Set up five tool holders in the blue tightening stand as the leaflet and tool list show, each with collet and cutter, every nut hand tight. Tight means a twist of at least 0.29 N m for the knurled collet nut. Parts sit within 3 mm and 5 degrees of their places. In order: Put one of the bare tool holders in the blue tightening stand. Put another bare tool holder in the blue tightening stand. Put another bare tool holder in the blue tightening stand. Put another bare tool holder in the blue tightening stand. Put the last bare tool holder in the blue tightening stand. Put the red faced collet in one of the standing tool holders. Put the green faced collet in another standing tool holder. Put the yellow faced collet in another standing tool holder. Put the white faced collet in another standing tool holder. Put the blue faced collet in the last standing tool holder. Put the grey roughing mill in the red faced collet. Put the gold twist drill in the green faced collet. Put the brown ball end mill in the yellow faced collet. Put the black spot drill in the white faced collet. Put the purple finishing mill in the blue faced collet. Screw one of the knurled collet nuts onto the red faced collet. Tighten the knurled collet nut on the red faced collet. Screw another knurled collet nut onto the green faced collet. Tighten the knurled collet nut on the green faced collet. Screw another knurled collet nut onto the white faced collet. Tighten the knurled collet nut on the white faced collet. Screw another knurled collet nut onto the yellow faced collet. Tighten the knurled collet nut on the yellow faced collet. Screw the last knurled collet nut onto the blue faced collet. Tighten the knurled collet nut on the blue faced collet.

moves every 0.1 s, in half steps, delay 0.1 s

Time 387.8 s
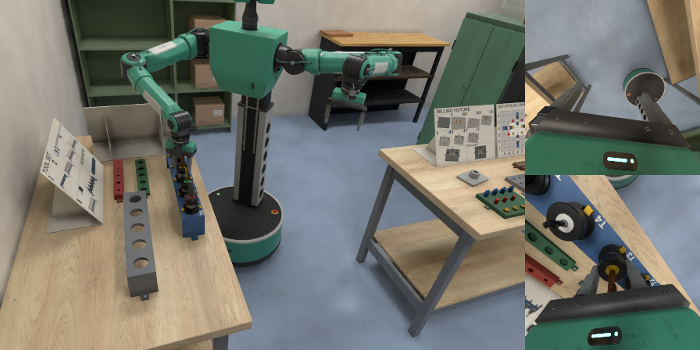C534 R434704556500600500595500467049e376624625 L586636546501600500407501537110e641596620

R500498504500610500500
R500498504502610500500
R500498504502610500500
R500498504502610500500
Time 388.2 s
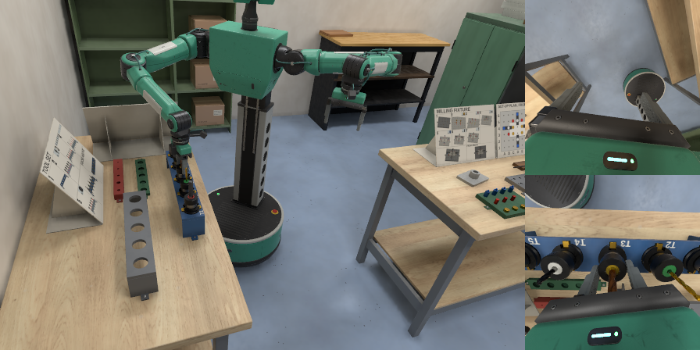C534 R433705556500600500541500409049e376624625 L586636546501600500407501537110e641596620

R500498504502610500500
R500498504502610500500
R500498504502602500510
R500498504502564500508
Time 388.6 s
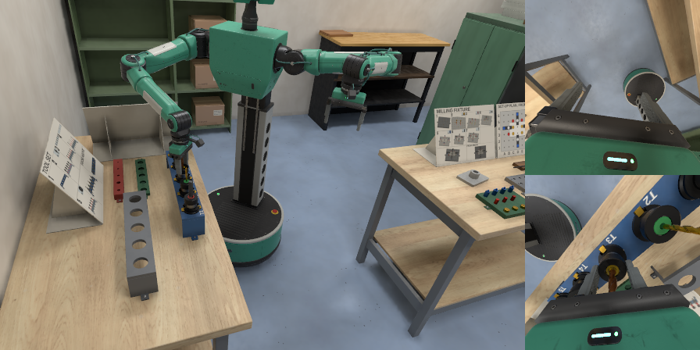C534 R434705556500600499462500407050e375625626 L586636546501600500407501537110e641596620

R498498502502524500500
hold
R498498502500500500500
R500498504
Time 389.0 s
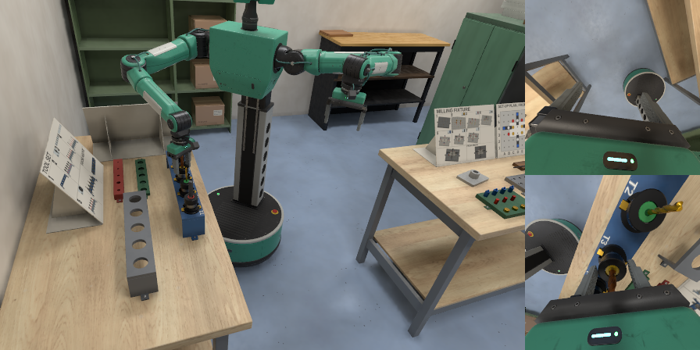C534 R434705556500600500445500416057e376626626 L586636546501600500407501537110e641596620

hold
hold
hold
R498498502500454500500e504496498
R498498502500410500500
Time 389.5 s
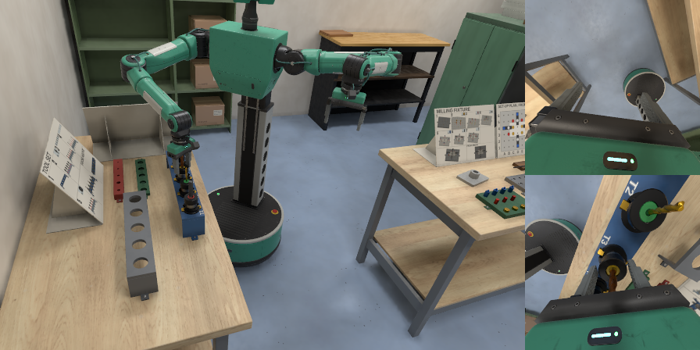C534 R434705556500600500445500416057e375626626 L586636546501600500407501537110e641596620

R500500502498392498500
R500500504498390498500
R500498504498390500500
R500498504498390500500
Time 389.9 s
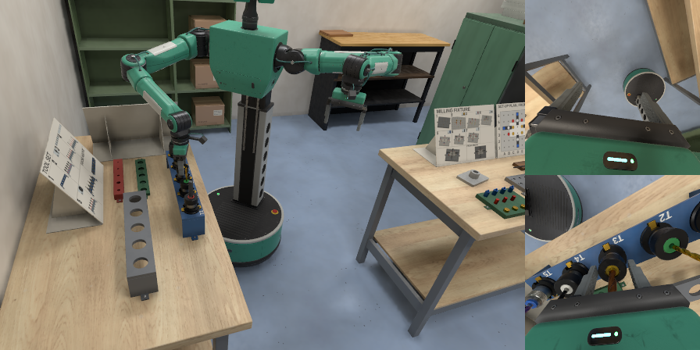C534 R434705556501600500515500401057e376625626 L586636546501600500407501537110e641596620

R500498502498390500500e504492496
R498498502500390500500
R498496502500390500500
R500498502498390498500
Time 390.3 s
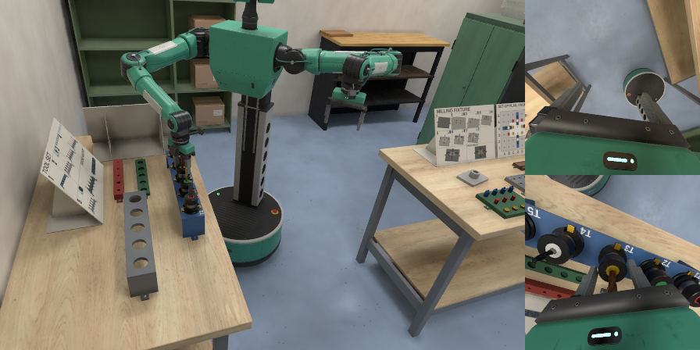C534 R434705556500600500582500443057e376624625 L586636546501600500407501537110e641596620

R500498502498390498500
R498498504498390500500
R498498504498390500500
R500498502500390500500
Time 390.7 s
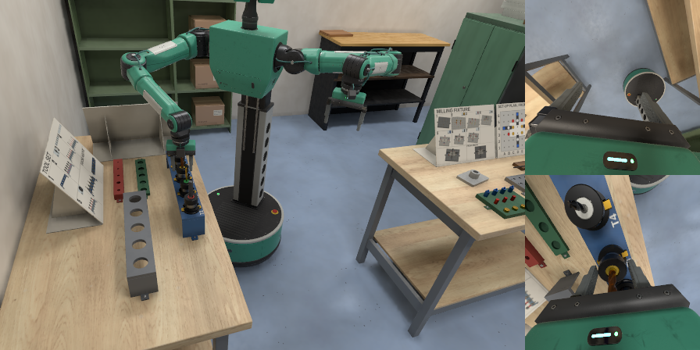C534 R434705556500600500598500522057e376624625 L586636546501600500407501537110e641596620

R500498502500390500500
R500498502498390498500
R498498504498390498500e502492496
R498498504498392500500
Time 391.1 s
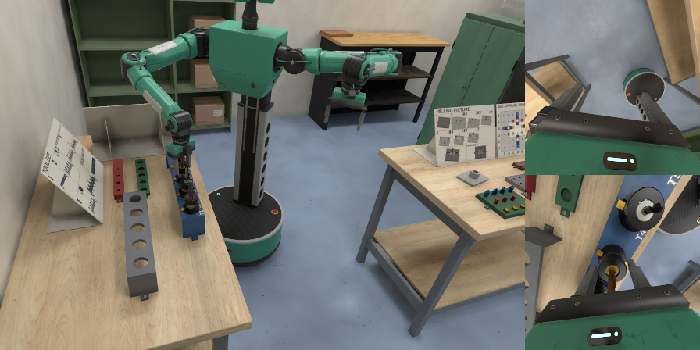C534 R434705556500600500550500586057e376623625 L586636546501600500407501537110e641596620

R500498502500390500500
R500496502500390500500
R500498502500390498500
R498498504498390498500
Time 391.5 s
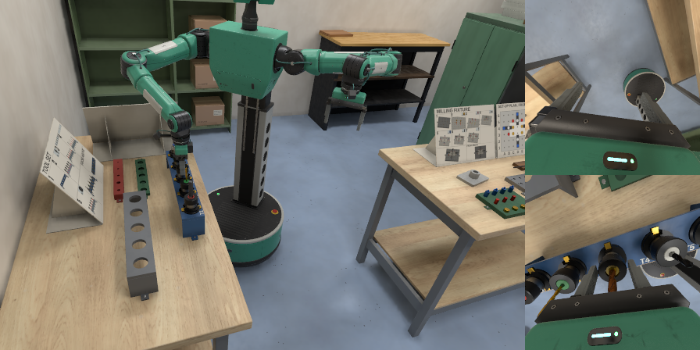C534 R434705556500600500472500596057e376622625 L586636546501600500407501537110e641596620

R498498504498390500500
R498498504498390500500
R500498502500390500500
R500500502500392500500
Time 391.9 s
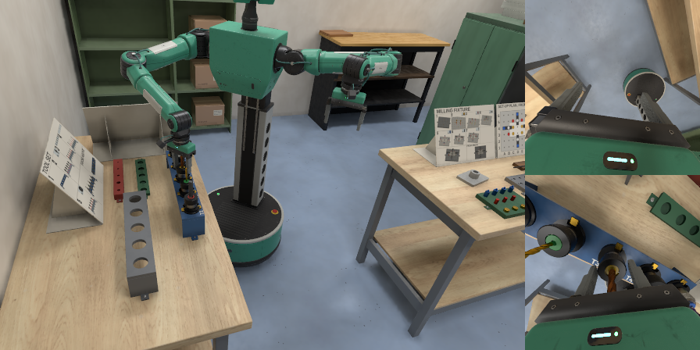C534 R433704556500600500411500545057e376622625 L586636546501600500407501537110e641596620

R500498502500390500500e506496496
R498498504498398500500
R500498502498436500500
R500500504500476500500
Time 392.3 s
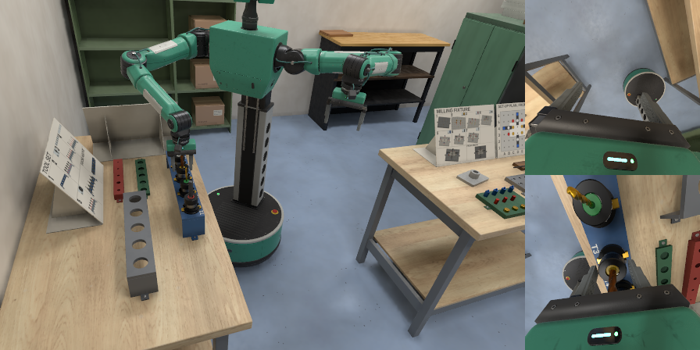C534 R434704556500600500405500468057e376622625 L586636546501600500407501537110e641596620

hold
hold
R498498502500502500460
R498498502500500500460
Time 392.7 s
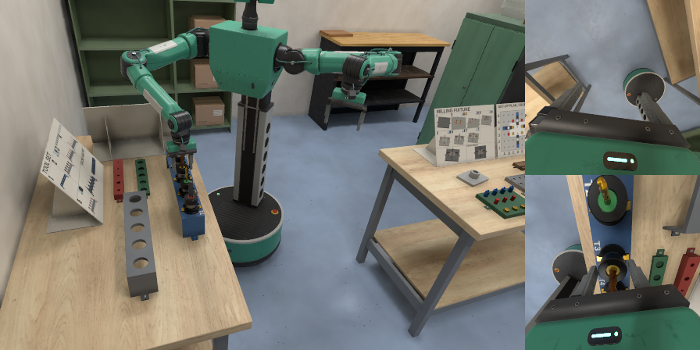C534 R434705556500600500409500458057e376622625 L586636546501600500407501537110e641596620

R500498502500500500460
R500498502500500500490
R500498502500508500490
R500498502500546500490
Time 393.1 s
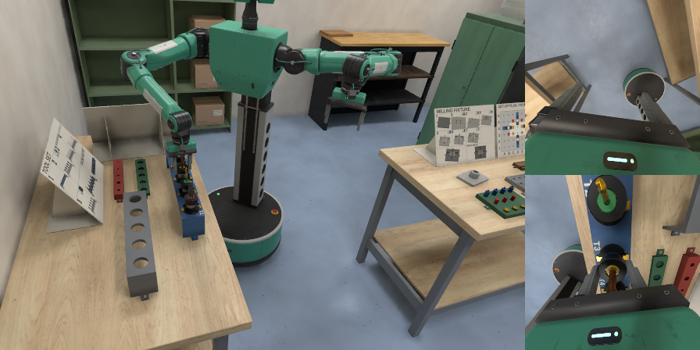C534 R434705556500600500409500458049e376622625 L586636546501600500407501537110e641596620

R500498502500586500500
R500498502500606500500
R500498502500610500500
R498498502500610500500e502500498
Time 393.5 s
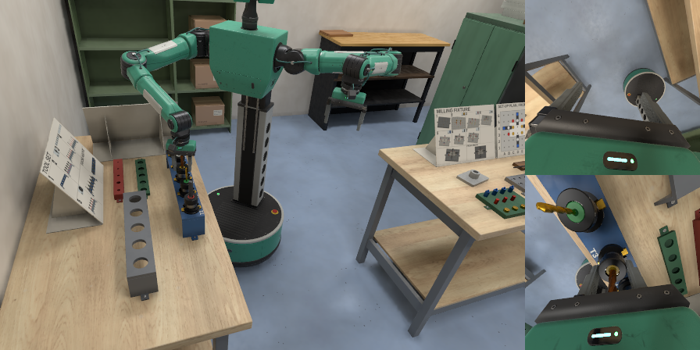C534 R434705556500600500400500510049e376622625 L586636546501600500407501537110e641596620

R498498502500610500500
R498498502502610500500
R498498502502610500500
R498498502502610502500
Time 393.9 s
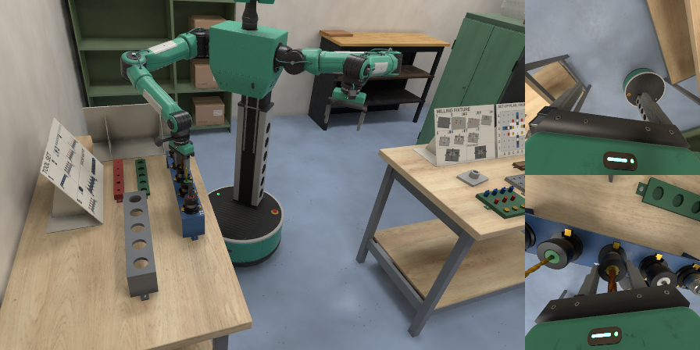C534 R434705556501600500439500579049e376623625 L586636546501600500407501537110e641596620

R498498504502610502500e506496494
R498498504502610502500
R498498504502610502500
R498498504502610500500
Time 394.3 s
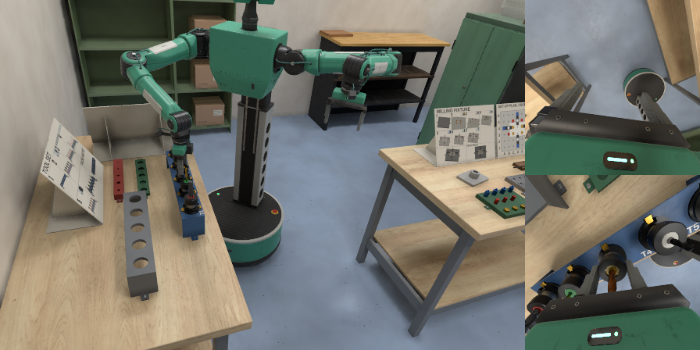C534 R434705556500600500516500599049e376622625 L586636546501600500407501537110e641596620

R498498504502610500500
R498498504502610500500
R498498504502610500500
R498498504502610500500
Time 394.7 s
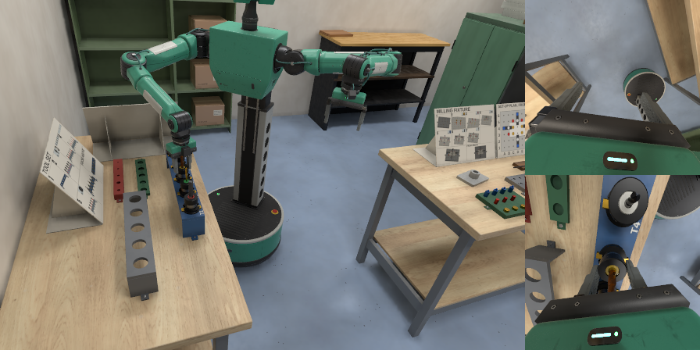C534 R434705556500600500583500556049e376623625 L586636546501600500407501537110e641596620

R498498504502610500500
R500498504502610500500e504500498
R500498504500610500500
R500498504500610500500
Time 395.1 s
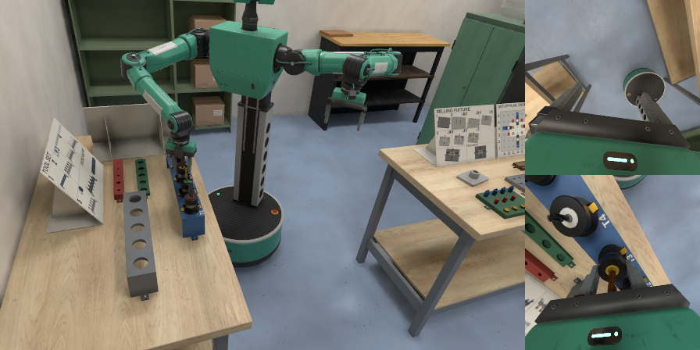C534 R434705556500600500597500477049e376624625 L586636546501600500407501537110e641596620

R500498504500610500500
R500498504502610500500
R500498504502610500500
R500498504502610500500
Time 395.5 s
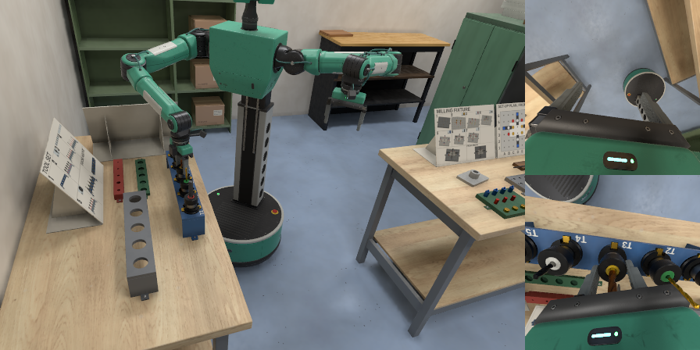C534 R433705556500600500550500414049e376625625 L586636546501600500407501537110e641596620

R500498504502610500500e504502498
R500498504502610500500
R500498504502604500510
R500498504502564500508
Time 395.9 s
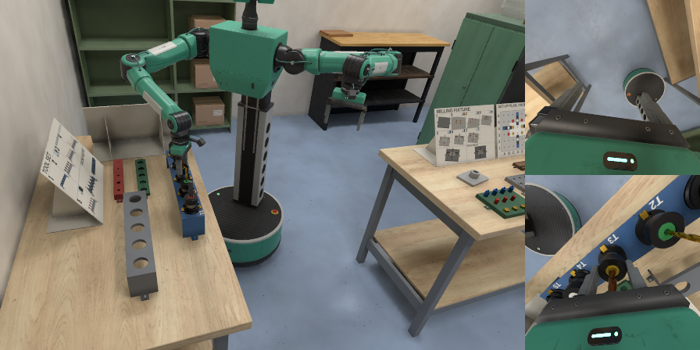C534 R433705556500600499471499404049e375625626 L586636546501600500407501537110e641596620

R500498502502524500500
hold
hold
R498498504
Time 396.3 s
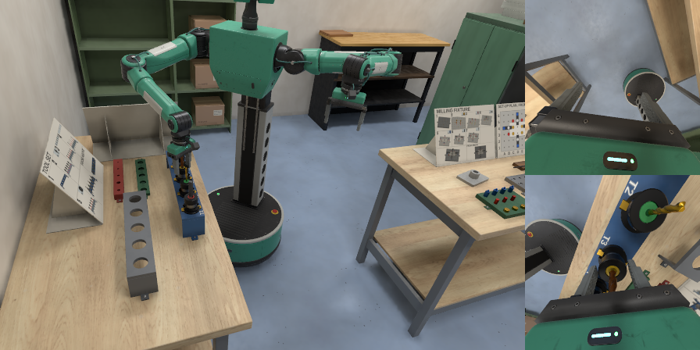C534 R434705556500600500445500417057e376626625 L586636546501600500407501537110e641596620

hold
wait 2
R500498502498456500500
R500498502498410498500
R498498504500392498500
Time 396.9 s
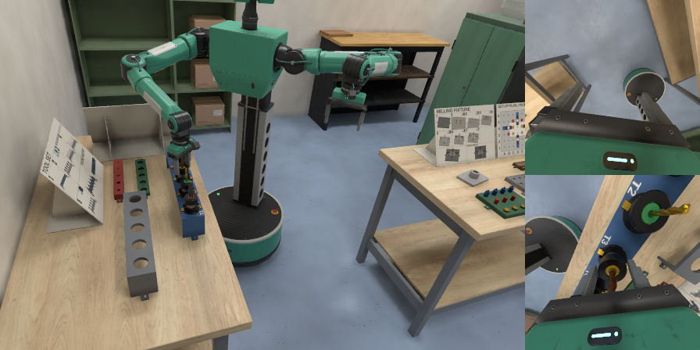C534 R434705556500600500456500410057e376626626 L586636546501600500407501537110e641596620

R498498504500390500500
R500498502498388500500e504492496
R500498502498388500500
R500498502498390500500
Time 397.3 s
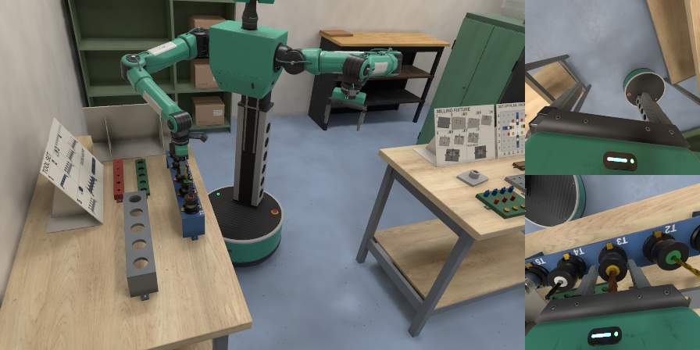C534 R434705556500600500535500406057e376625625 L586636546501600500407501537110e641596620

R500498504498390500500
R498498504500390498500
R498498502500390498500
R500498502498390500500
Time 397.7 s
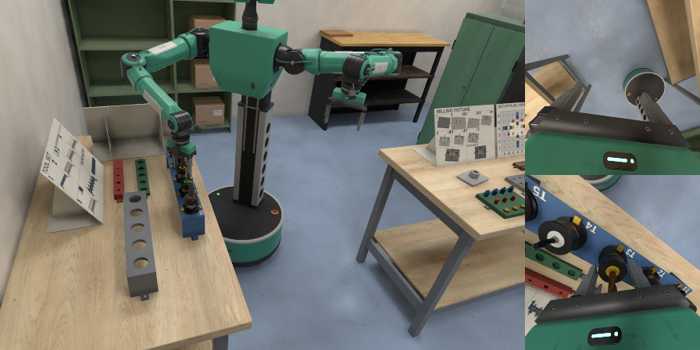C534 R434705557500600500592500462057e376624625 L586636546501600500407501537110e641596620

R500498502498390500500
R498498502498392500500e504494496
R498498502498390498500
R500496504500390498500
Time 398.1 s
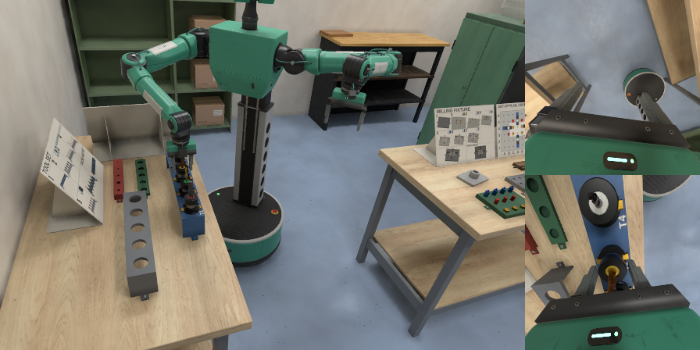C534 R434705556500600500591500541057e376623625 L586636546501600500407501537110e641596620

R500498504500392500500
R500498502498390500500
R498500504498390500500
R498498504500390500500
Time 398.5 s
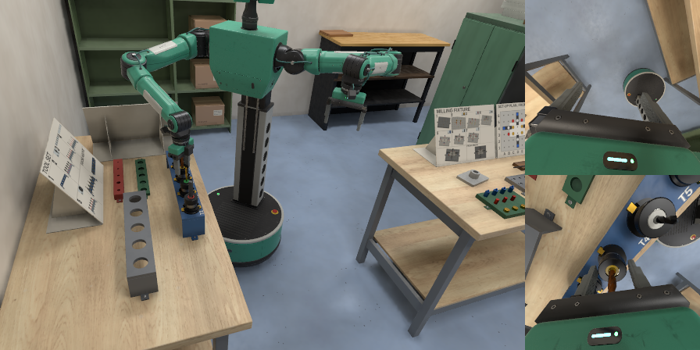C534 R434705556500600500532500595057e376623625 L586636546501600500407501537110e641596620

R498498502500390500500
R500498502500390498500
R500500504498390498500e502496498
R500498504498390500500
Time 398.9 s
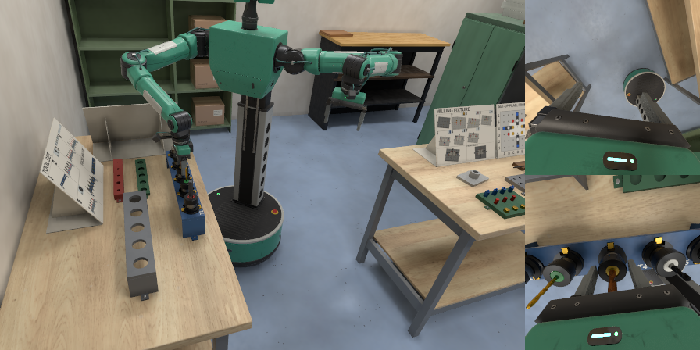C534 R434705556500600500453500588057e376623625 L586636546501600500407501537110e641596620

R498498502498390500500
R500498502500390500500
R498498502500390500500
R500498502500390498500
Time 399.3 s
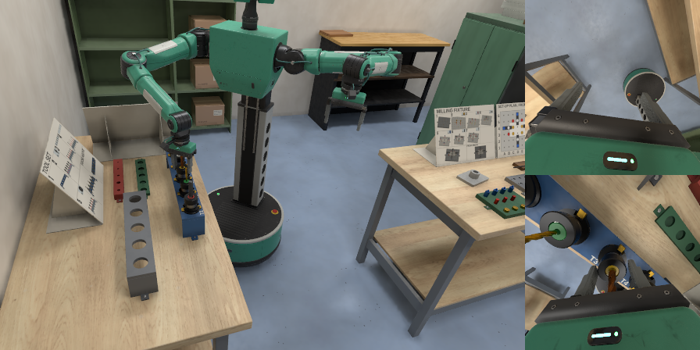C534 R433705556500600500403500526057e376622625 L586636546501600500407501537110e641596620

R500498502500398498500
R500498504498436500500
R500498504498476500500
hold
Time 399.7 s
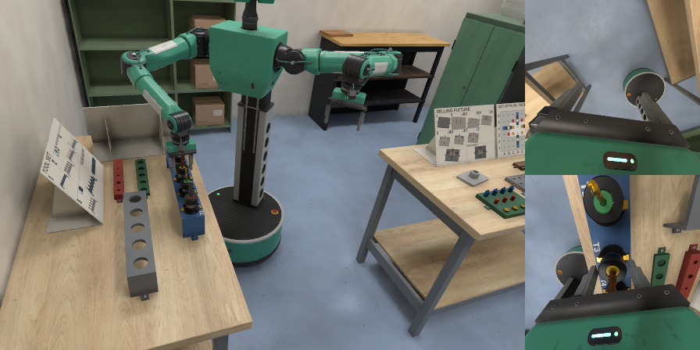C534 R434705556500600500409500460057e376622625 L586636546501600500407501537110e641596620

R498498502
R498498502500500500460
R498498502500500500460
R500498504500500500460
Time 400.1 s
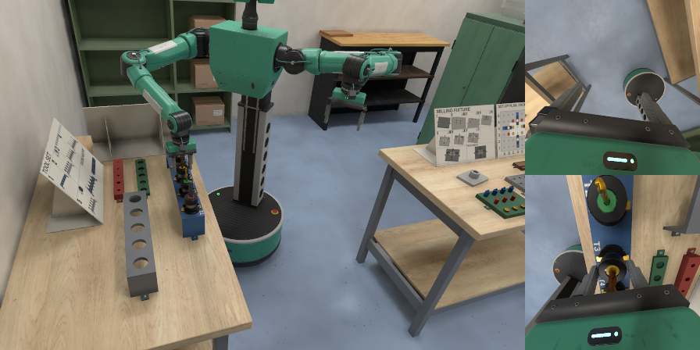C534 R434705556500600500409500458050e376622625 L586636546501600500407501537110e641596620

R500498504500500500490
R500498504500508500490
R500498504500546500490
R500498502500586500500
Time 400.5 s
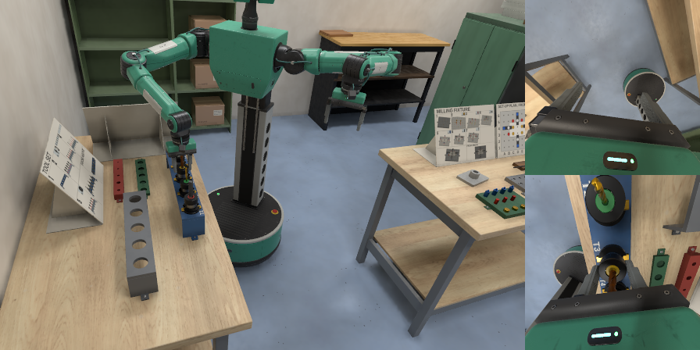C534 R434705556500600500407500463050e376622625 L586636546501600500407501537110e641596620

R500498502502606500500e506498494
R498498504502610500500
R498498504502610502500
R498498502502610502500
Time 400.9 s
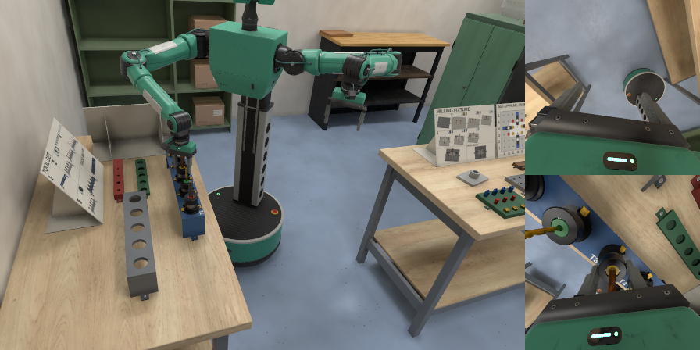C534 R434705556501600500408501539050e376622625 L586636546501600500407501537110e641596620

R498498502500610502500
R498498502500610502500
R498498504502612500500
R498498504502612500500
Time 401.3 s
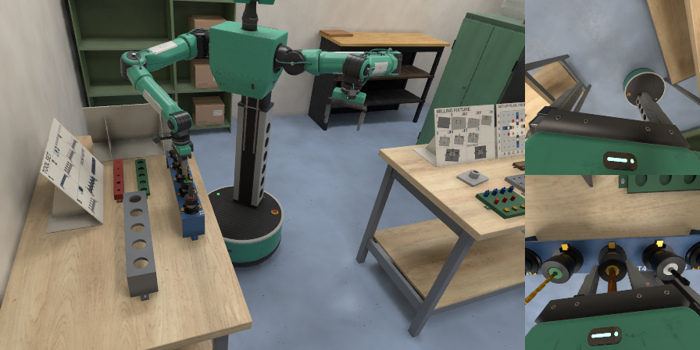C534 R434705556500600500465501594050e376623625 L586636546501600500407501537110e641596620

R498498504502610500500
R498498504502610500500e506498496
R498498504502610500500
R498498504504610500500
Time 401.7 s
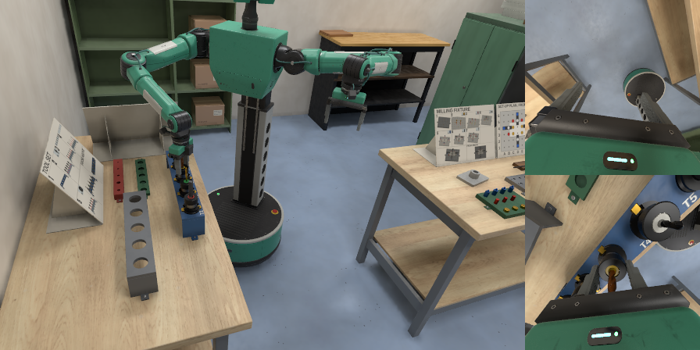C534 R434705556500600499545501589050e376623625 L586636546501600500407501537110e641596620

R498498504504610500500
R498498504502612500500
R500498504502610500500
R500498504502610500500
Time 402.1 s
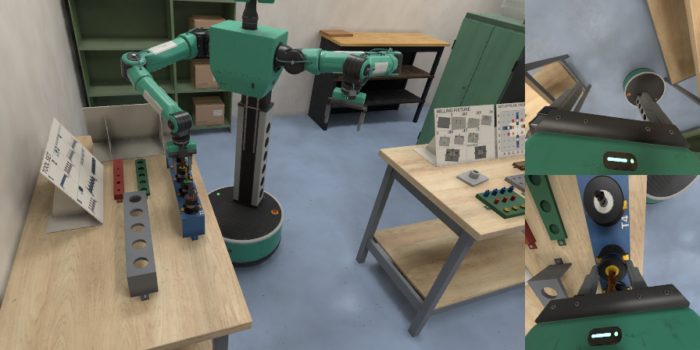C534 R434705556500600500596500528050e376623625 L586636546501600500407501537110e641596620

R500498504500610500500e504500496
R500498504500610500500
R500498504500610500500
R500498504500610500500
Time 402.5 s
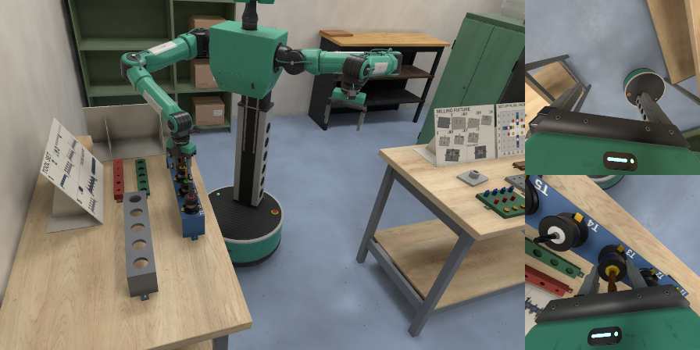C534 R434705556500600500586500449050e376624625 L586636546501600500407501537110e641596620

R500498504502610500500
R500498504502610500500
R500498504502610500500e504504498
R500498504502610500500
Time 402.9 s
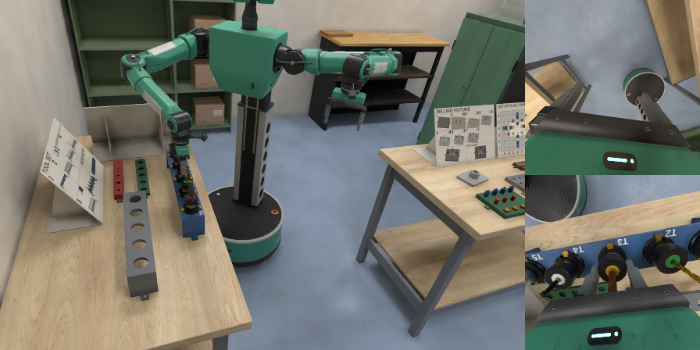C534 R434705556500600500522500402050e376625625 L586636546501600500407501537110e641596620

R500498504502610500500
R500498504502602500510
R500498504502564500507
R500498502502524500500
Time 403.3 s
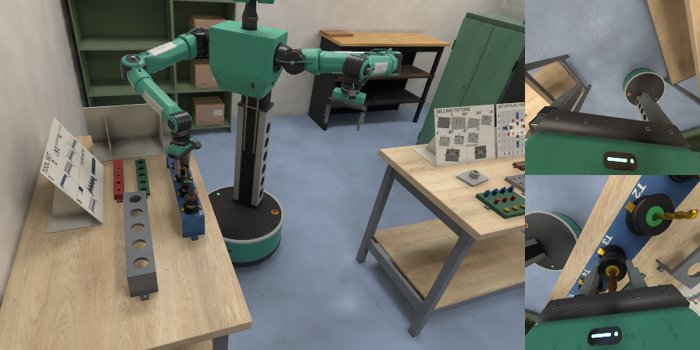C534 R434705556500600499449499414050e375626626 L586636546501600500407501537110e641596620

hold
hold
R498498504
R498498504
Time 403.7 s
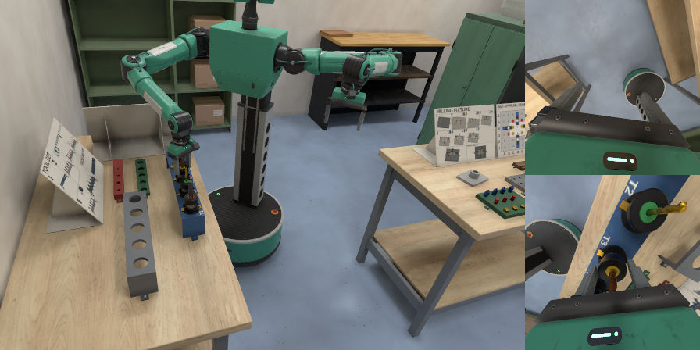C534 R434705556500600500445500417057e376626625 L586636546501600500407501537110e641596620

hold
hold
R500498502500454498500
R500498502500410498500e504492496
R498498502498392500500
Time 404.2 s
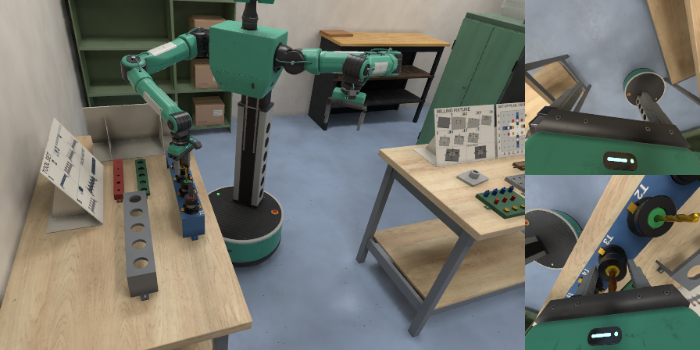C534 R434705556500600501465501406057e376626626 L586636546501600500407501537110e641596620

R498498502498390500500
R500498504498390500500
R500498504498392500500
R498498504498390500500
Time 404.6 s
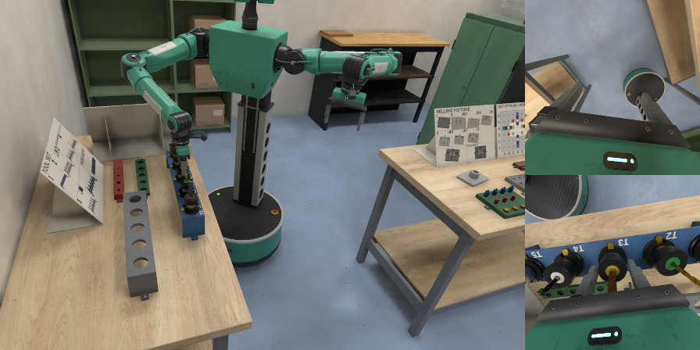C534 R434705556500600500544500410057e376625625 L586636546501600500407501537110e641596620

R498498502500388498500
R498498502500390498500
R500498502498390500500
R500498504498390500500
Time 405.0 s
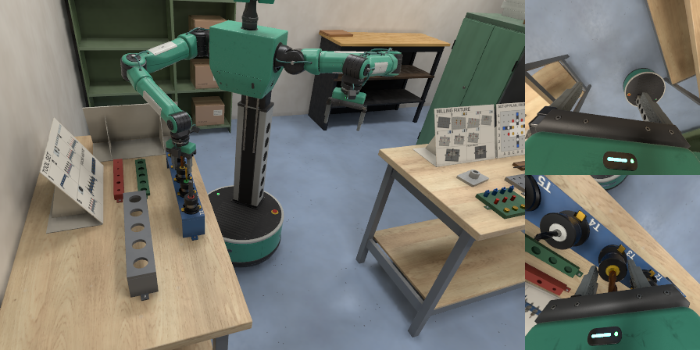C534 R433705556500600500596500471057e376625625 L586636546501600500407501537110e641596620

R500498504498392500500e504496496
R498498502500390500500
R498498502500390500500
R500498502498390498500
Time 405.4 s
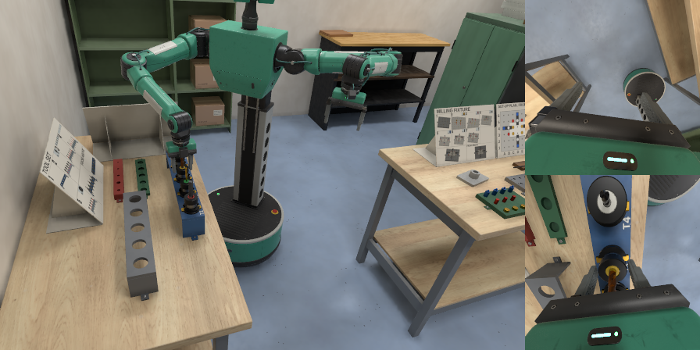C534 R433705556500600500586500550057e376624625 L586636546501600500407501537110e641596620

R500498504498390498500
R498498504500390500500
R498498502500390500500
R500498502498390498500e502494498
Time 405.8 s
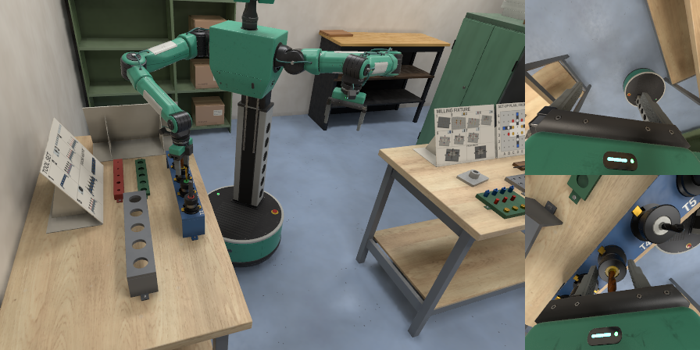C534 R433705556500600500522500597057e376623625 L586636546501600500407501537110e641596620

R500498502498390498500
R500498504500390500500
R500498504500390500500
R500498502498390500500
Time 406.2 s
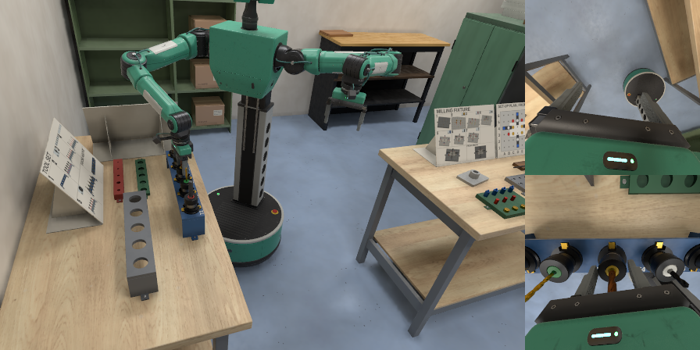C534 R434705556500600500444500583057e376622625 L586636546501600500407501537110e641596620

R498498502498390498500
R498498504500390500500
R498500502500390500500
R500500502498390500500
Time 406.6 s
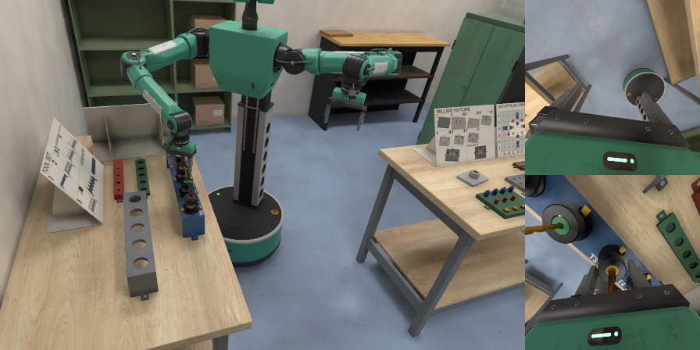C534 R433705556500600500401500516057e376623625 L586636546501600500407501537110e641596620

R500498502498398498500
R500498504500436500500
R498498504500478500500
hold
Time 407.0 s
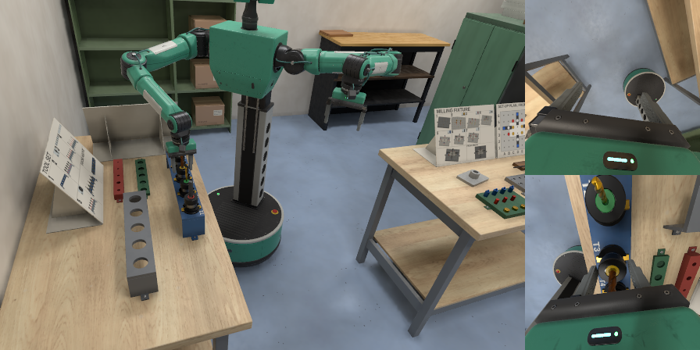C534 R434705556500600500409500458057e376623625 L586636546501600500407501537110e641596620

hold
R500498502500500500460
R500498502500500500460
R500498502500500500460
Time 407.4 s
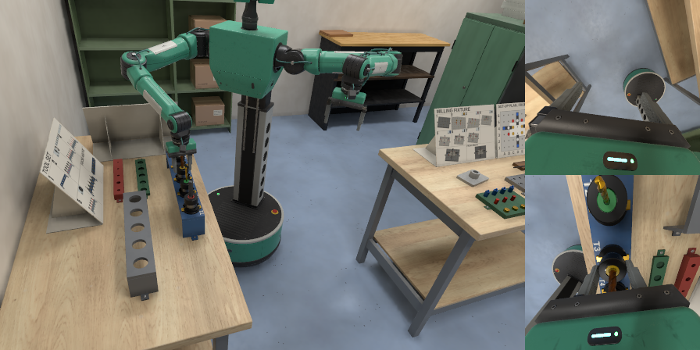C534 R434705556500600500409500458049e376623625 L586636546501600500407501537110e641596620

R500498502500500500490
R500498502500508500490
R500498502500546500490e506496494
R500498502500586500500
R500498502500604500500
